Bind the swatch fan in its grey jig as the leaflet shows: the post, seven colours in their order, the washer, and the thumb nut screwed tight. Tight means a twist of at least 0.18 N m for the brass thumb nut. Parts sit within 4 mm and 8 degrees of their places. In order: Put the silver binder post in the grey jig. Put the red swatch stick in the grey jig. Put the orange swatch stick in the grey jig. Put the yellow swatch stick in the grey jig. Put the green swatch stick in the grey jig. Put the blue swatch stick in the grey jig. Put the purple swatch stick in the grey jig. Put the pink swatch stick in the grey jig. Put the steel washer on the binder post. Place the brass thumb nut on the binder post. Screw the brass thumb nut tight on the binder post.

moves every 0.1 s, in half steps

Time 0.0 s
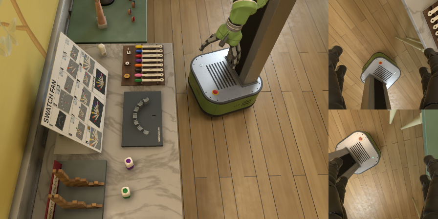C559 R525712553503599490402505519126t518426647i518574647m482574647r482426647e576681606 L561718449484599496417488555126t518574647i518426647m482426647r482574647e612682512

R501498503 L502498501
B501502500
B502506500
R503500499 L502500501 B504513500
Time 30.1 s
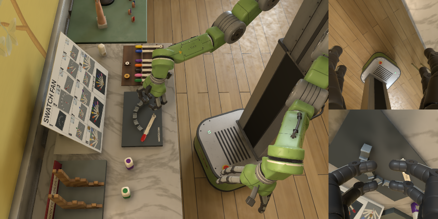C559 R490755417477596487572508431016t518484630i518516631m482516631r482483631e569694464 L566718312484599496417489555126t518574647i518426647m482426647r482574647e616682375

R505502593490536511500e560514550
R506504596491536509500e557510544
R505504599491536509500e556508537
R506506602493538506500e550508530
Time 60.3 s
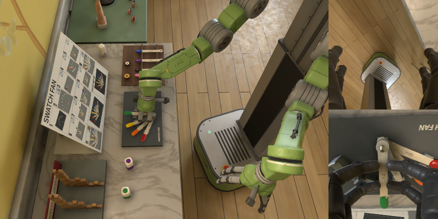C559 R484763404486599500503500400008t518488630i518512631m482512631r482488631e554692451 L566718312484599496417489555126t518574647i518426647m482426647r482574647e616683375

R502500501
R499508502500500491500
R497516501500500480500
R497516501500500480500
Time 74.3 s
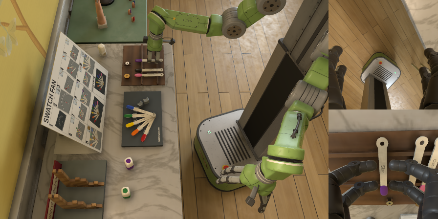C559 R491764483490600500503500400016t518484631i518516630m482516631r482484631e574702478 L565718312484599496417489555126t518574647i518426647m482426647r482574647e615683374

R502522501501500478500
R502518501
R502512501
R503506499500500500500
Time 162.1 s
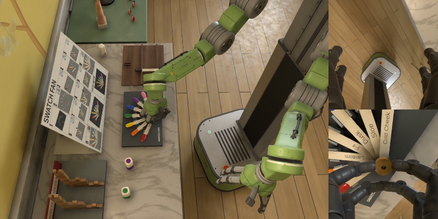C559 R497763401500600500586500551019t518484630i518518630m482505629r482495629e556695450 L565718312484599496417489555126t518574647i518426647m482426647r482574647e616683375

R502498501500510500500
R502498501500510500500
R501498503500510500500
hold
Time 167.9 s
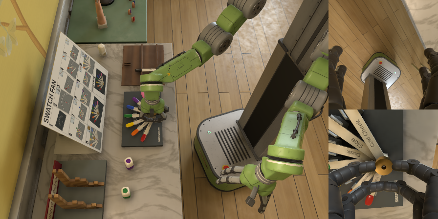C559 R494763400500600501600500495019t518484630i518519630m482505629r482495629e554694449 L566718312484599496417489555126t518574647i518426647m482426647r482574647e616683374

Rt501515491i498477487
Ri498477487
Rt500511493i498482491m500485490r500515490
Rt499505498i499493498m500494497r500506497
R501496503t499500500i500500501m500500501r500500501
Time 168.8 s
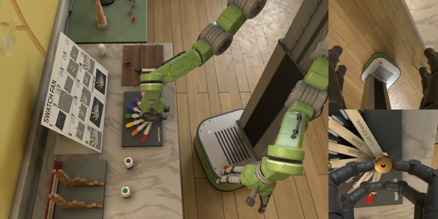C559 R494761400500600500600500494025t518480630i518521631m482508629r482493630e554694449 L566718312484599496417489555126t518574647i518426647m482426647r482574647e616683374

R500470504498512504500t500490501i500511500m500516501r500483501
R499470506500522504500t500487503i500515506m500521501r500478501
R500472509499530506500t500491501i500510504
R499476511498536508500t500497500i500504501m500511500r500489500
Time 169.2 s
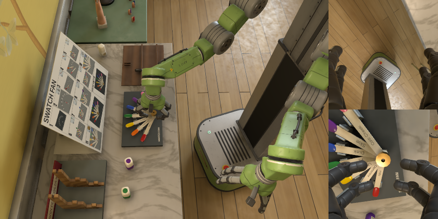C559 R494755401497600500598503480050t518468632i518534635m482526631r482474631e556695450 L566718312484599496417489555126t518574647i518426647m482426647r482574647e616683374

R500480513498538508500i500498496
R502480514497538507500i500497496m500502500
R504480515497536507500t500500499
R503480517497536507500t500500499i500499499
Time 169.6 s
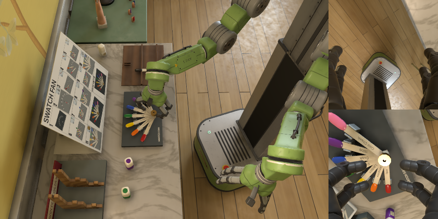C559 R494751404491600499588508454047t518469631i518532631m482531630r482469631e559697453 L566718312484599496417489555126t518574647i518426647m482426647r482574647e615683374

R505482518497536507500
R506484520497538507500
R506482520495538506500
R506482520495536506500
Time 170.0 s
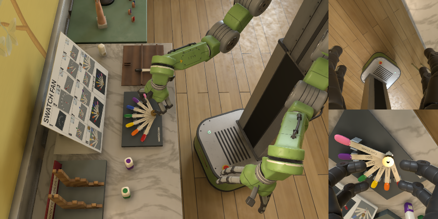C559 R495747407485599499572510431047t518469630i518531631m482531630r482469631e563698456 L566718312484599496417489555126t518574647i518426647m482426647r482574647e615683374

R506484520494536508500
R505484522494536508500
R507484523492536507500
R508482521492536507500
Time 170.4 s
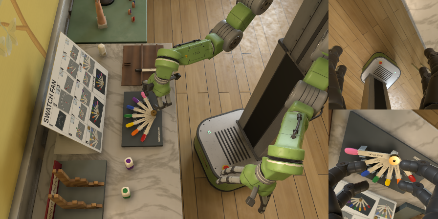C559 R495744411480598499553510416047t518469630i518531631m482531630r482469631e567700459 L566718312484599496417489555126t518574647i518426647m482426647r482574647e615683374

R508482521492536507500
R510484522492536507500
R509484524492536507500
R510484522489536508500
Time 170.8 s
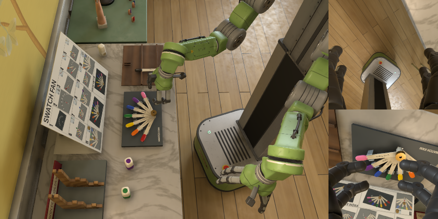C559 R497741415474597499528507404047t518469630i518531631m482531630r482469631e571702463 L566718312484599496417489555126t518574647i518426647m482426647r482574647e615683374

R510484522489536508500
R508486521490532507500
R507492514494520504500
hold
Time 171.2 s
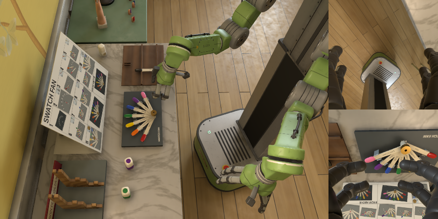C559 R498737420469595499504500400047t518469630i518531631m482531630r482469631e575704466 L566718312484599496417489555126t518574647i518426647m482426647r482574647e615683374

hold
hold
hold
R501498503
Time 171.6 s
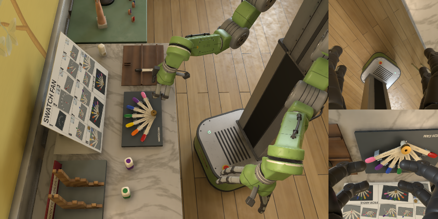C559 R498738420469595499503500400047t518469630i518531631m482531630r482469631e575704466 L565718312484599496417489555126t518574647i518426647m482426647r482574647e615683374

hold
hold
hold
hold
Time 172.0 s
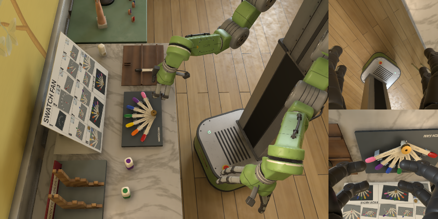C559 R498737420469595499503500400047t518469630i518531631m482531630r482469631e575704466 L566718312484599496417489555126t518574647i518426647m482426647r482574647e615683374

done
